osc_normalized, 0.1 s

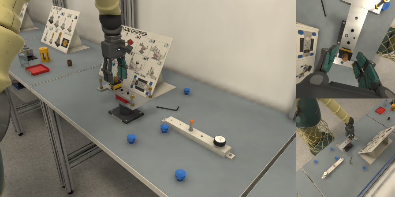R 688 -60 161, 0 1 -100, -96 28 0, 58. Camera -61 -647 576, 76 44 -48, 50 -87 -1

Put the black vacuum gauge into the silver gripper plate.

[-0.007, -0.049, 0.060, -0.003, 0.005, 0.061, -0.03]
